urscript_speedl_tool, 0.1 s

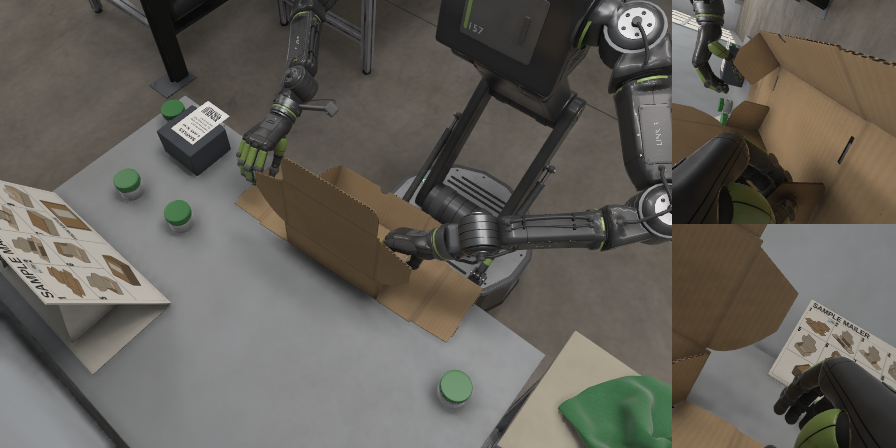R -177 950 708, -20 81 -56, -50 -57 -65, 28, tips 15 25 124, 21 69 125, 4 67 125, -13 66 122, -27 69 109. L 89 975 492, -37 87 -33, 69 2 -73, 0, tips 17 -46 120, 22 -58 125, 3 -56 124, -12 -53 121, -27 -55 109. Base. Camera 1801, -2 85 53, 100 2 0

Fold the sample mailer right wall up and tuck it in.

speedl(in_tool([-0.015, 0.174, 0.156, 0.12, 0.01, -0.08]), a=5) # right
rq_move(199) # right
set_thumb([0.001, 0.017, -0.003]) # right
set_index([0.000, -0.022, -0.001]) # right
set_middle([0.000, -0.010, 0.003]) # right
set_ring([0.000, 0.000, 0.000]) # right
set_little([0.000, 0.000, 0.000]) # right
speedl(in_tool([0.000, 0.000, 0.000, 0.00, 0.00, 0.00]), a=5) # left
rq_move(255) # left
set_thumb([0.000, 0.000, 0.000]) # left
set_index([0.000, 0.000, 0.000]) # left
set_middle([0.000, 0.000, 0.000]) # left
set_ring([0.000, 0.000, 0.000]) # left
set_little([0.000, 0.000, 0.000]) # left
set_base([0.000, 0.000, 0.00])
